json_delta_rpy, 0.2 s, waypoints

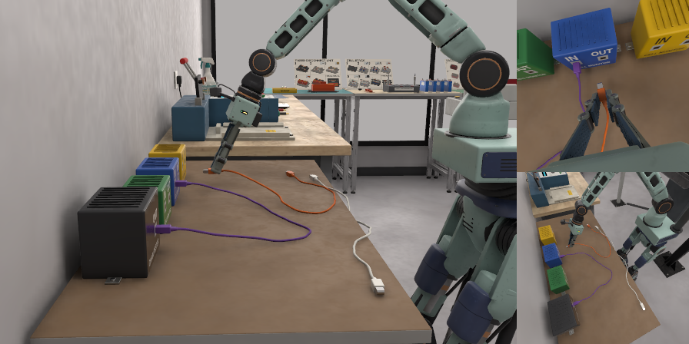R 659 -93 945, 42 4 -91, 10 -100 0, 16. Base. Camera 607 1280 1244, -4 -97 -23, -100 4 0

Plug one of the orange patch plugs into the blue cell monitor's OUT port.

{"arm": {"position": {"x": 29.7, "y": -9.9, "z": -12.0}, "rotation": {"roll": -0.2, "pitch": -0.5, "yaw": -4.0}, "grip": 0.00}}
